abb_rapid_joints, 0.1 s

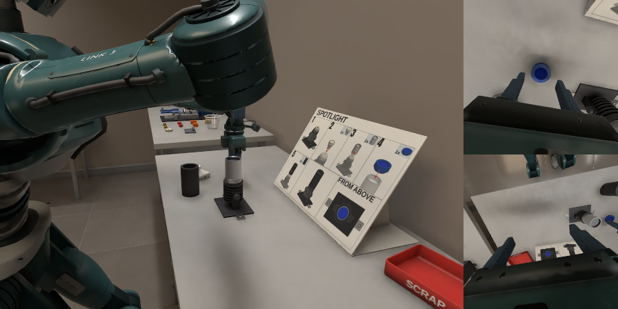R joints 102 36 -71 106 -73 112 -105, 394 -136 331, 0 0 -100, 0 100 0, 110. L joints 77 39 -87 76 -99 83 33, 547 245 60, 1 0 -100, -8 -100 0, 62. Torso joints 388. Base. Camera 209 -683 419, 32 90 -30, 94 -33 0
T_ROB_R: MoveAbsJ [101.5,36.5,-70.6,106.5,-72.5,111.9,-104.9], vmax, fine, tool0;
T_ROB_R: g_MoveTo 110.0;
T_ROB_L: MoveAbsJ [77.0,39.0,-86.5,76.1,-98.9,82.9,32.8], vmax, fine, tool0;
T_ROB_L: g_MoveTo 62.3;
Set_torso [388.0];
Set_base [0.0,0.0,0.0];

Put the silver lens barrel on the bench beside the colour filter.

T_ROB_L: MoveAbsJ [79.9,39.5,-85.4,77.3,-97.4,86.5,33.2], vmax, fine, tool0;
